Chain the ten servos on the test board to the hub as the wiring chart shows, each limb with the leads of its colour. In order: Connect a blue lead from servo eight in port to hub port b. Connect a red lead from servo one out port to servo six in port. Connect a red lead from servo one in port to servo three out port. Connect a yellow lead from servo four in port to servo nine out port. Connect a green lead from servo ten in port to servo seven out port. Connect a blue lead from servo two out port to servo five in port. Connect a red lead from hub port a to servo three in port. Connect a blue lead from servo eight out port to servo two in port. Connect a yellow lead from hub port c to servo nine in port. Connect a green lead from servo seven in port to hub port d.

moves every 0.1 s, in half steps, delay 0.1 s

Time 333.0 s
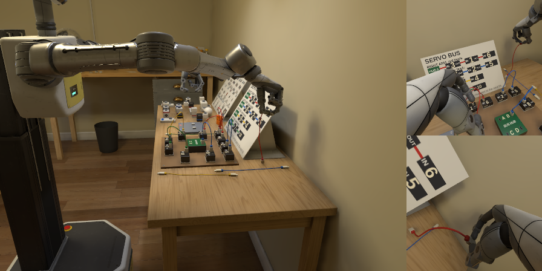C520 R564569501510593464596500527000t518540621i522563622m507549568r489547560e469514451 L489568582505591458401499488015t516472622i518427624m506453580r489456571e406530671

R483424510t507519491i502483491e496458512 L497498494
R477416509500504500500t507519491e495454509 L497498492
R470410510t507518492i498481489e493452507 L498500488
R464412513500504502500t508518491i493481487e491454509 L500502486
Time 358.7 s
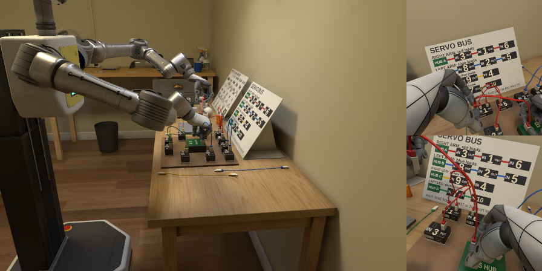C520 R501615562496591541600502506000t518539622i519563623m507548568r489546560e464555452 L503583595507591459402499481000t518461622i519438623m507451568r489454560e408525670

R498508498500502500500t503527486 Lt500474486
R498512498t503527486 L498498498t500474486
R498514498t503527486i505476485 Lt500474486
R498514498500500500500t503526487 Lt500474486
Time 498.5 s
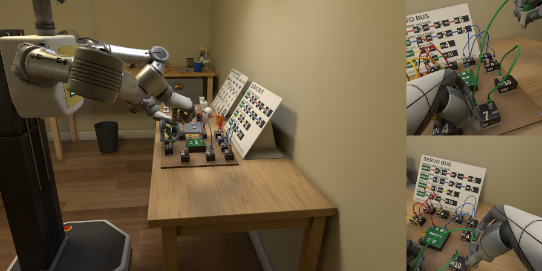C520 R483583514496591540600502507000t518541622i520564624m507548568r489547560e445523404 L466617544508592461402499478000t518460621i520437623m507451568r489454560e440536638

Rt504527486 L496512497
Rt504527486 L496510497
Rt504527486 L496510499
Rt504527486 L496512499
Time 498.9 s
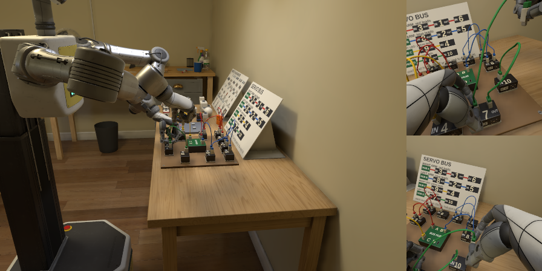C520 R483583514496591540600502507000t518541622i520564624m507548568r489547560e445523404 L466618544508592461402499479000t518460621i520437623m507451568r489454560e440537638

Rt504527486
Rt504527486
Rt504527486
Rt504527486
Rt504527486 L496508497
Rt504527486 L496502497
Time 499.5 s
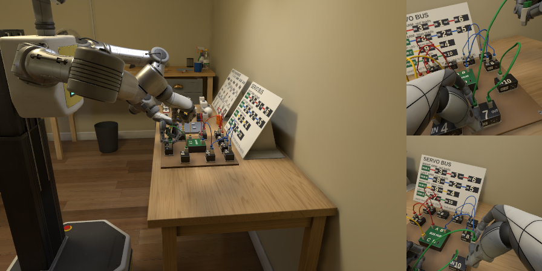C520 R483583514496591540600502507000t518541622i520564624m507548568r489547560e445523404 L466618544508592461402499479000t518460621i520437623m507451568r489454560e440537638

Rt504527486 L496498497t504477490i504521488
Rt504527486 L496498499t504482493i503516492m500500499
Rt504527486 L496498499t502490497i501510496
Rt504527486 L496498499t500498499i498502499m500500501
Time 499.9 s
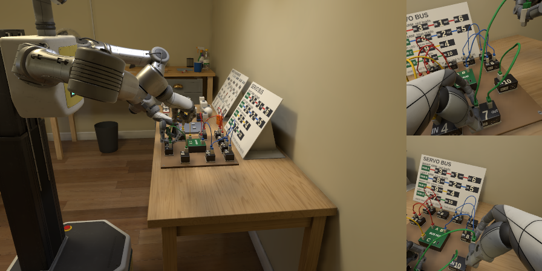C520 R483583514496591540600502507000t518541622i520564624m507548568r489547560e445523404 L466618544507592462402499478000t518460621i525438623m507451567r489454560e440537638

Rt504527486 Lt500501500i495500500m500500501
Rt504527486 Li499500499
Rt504527486 Lt500501499
Rt504527486 Li500500499
Rt504527486 Lt500503500i500499500
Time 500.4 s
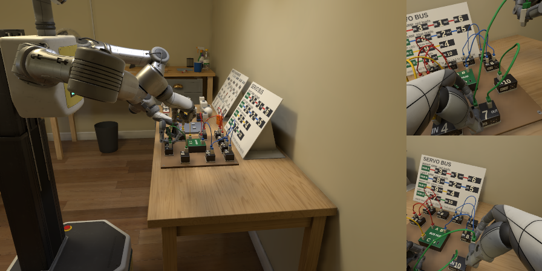C520 R483583514496591540600502507000t518541622i520564624m507548568r489547560e445523404 L466618544507592462402498479003t518462621i519435624m507451568r489454560e440537638

Rt504527486
Rt504527486 L497496504t500503500i500498499
Rt504527486 L497488508t499504500i499495499m500501505r500502504
Rt504527486 L498478514t500503501i499496500r500502505
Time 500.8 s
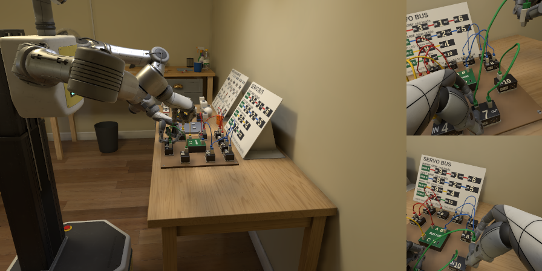C520 R483583514496591540600502507000t518541622i520564624m507548568r489547560e445523404 L466617544507592462402498479007t517465621i519433623m507451568r489454560e440537638

R499498506t504527486 L499468522t500503501i499497501m500501507r500501506e489468521
R500498516t504527486 L502456529t499502501m499500506r500501506e484456528
R504498535t504527486 L509444536t500502500m499500505r500501505e479442534
R509500558t504527486 L519434543m500500503r500501504e472428541
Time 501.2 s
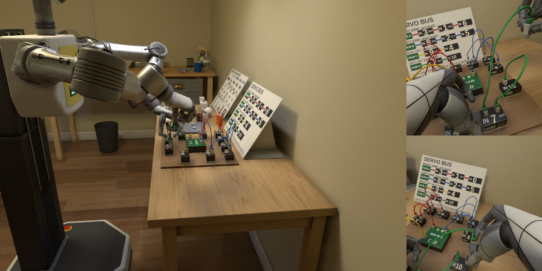C520 R483583516496591540600502507000t518541622i520564624m507548568r489547560e446523405 L466610549507592461402499479012t517469622i518429624m507453577r489456568e438531643

R514500580t505527486 L528426548t500501500m500500502e464418544
R516500597t505527486 L535418553e456414541
R515504601500498500500t505527486 L537418555m500500501e450416540
R514512593t505527486 L533420557e447422537
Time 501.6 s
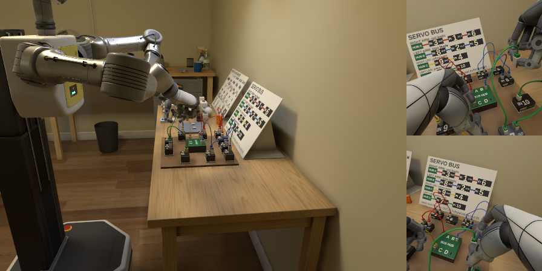C520 R487584532495591540600502508000t518541622i520564624m507548568r489547560e456526419 L473595559507592461402499479013t516470622i518429624m507453580r489457571e431515651

R511534572502500498500t505527486 L523428557e440434541
R506556547t505527486 L512438560e439446536
R501578522 L502452563e434460540
R499588508 L496462558e439470534
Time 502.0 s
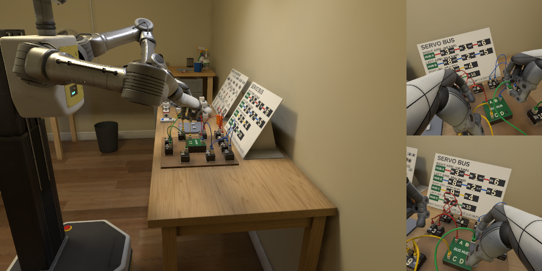C520 R489592546495591541600502508000t518541622i520564624m507548568r489547560e464533434 L477581571507592461402499479013t516470622i518429624m507453580r489457571e419501659

R498590500 L494474546e452480526
R498576498 L496482532
R499558496 L498490516
R498542498 L497494506
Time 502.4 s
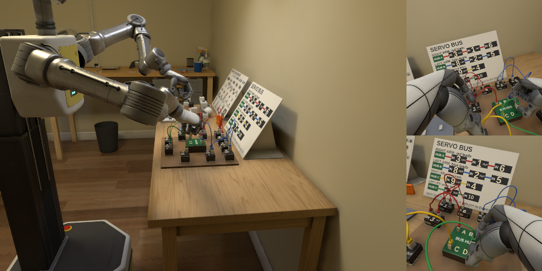C520 R489609547495591541600502508000t518541622i520564624m507548568r489547560e462546436 L477577580507592461402499479013t516470622i518429624m507453580r489457571e408496665

R498524498
R498514498
Rt503527486i505474484
Rt503527486
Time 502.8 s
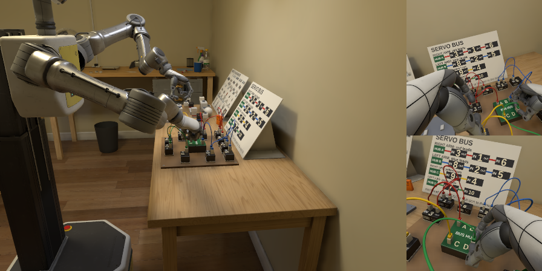C520 R489614547495591541600502508000t518541622i519564624m507548568r489547560e461551436 L476576580507592461402499479013t516470622i518429624m507453580r489457571e407496666

Rt503527486
Rt503527486
Rt503528486
Rt503528486
R499498496t504528486 L498500498
Rt504528485 L499500496
